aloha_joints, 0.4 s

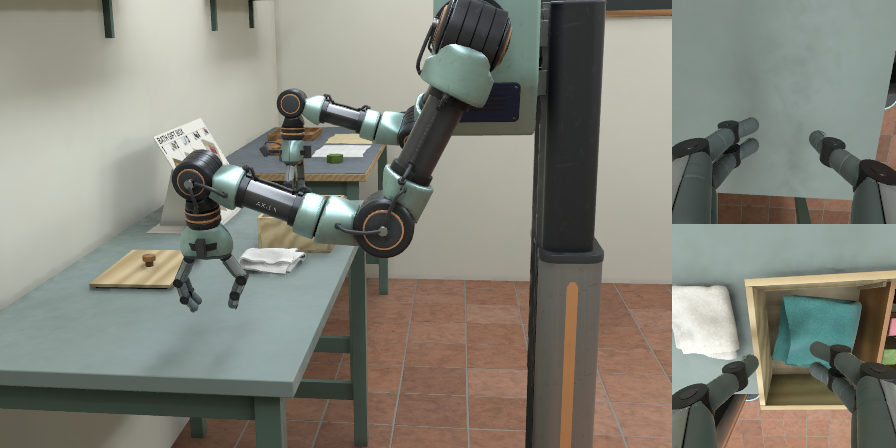R joints 16 39 91 41 -105 91, 485 -447 128, 2 4 -100, -1 -100 -4, 51, tips 0 -34 145, 12 34 147, -12 33 147. L joints 19 0 91 11 -110 4, 512 197 85, -1 -17 -98, -100 -1 1, 50, tips 0 34 146, 12 -33 147, -12 -33 147. Torso joints 800. Base. Camera 110 1551 563, 13 -96 -24, -99 -13 -2
[0.337, 0.003, 1.582, 0.189, -1.918, 0.077, 0.40, 0.000, 0.034, 0.146, 0.012, -0.033, 0.147, -0.012, -0.033, 0.147, 0.278, 0.674, 1.582, 0.713, -1.831, 1.597, 0.40, 0.000, -0.034, 0.145, 0.012, 0.034, 0.147, -0.012, 0.033, 0.147, 0.800, 0.000, 0.000, 0.000]

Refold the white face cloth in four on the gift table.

[0.337, 0.003, 1.582, 0.189, -1.917, 0.077, 0.40, 0.000, 0.035, 0.146, 0.012, -0.032, 0.147, -0.012, -0.033, 0.147, 0.289, 0.523, 1.672, 0.547, -1.904, 1.636, 0.40, 0.000, -0.034, 0.145, 0.012, 0.034, 0.147, -0.012, 0.034, 0.147, 0.800, 0.000, 0.000, 0.000]
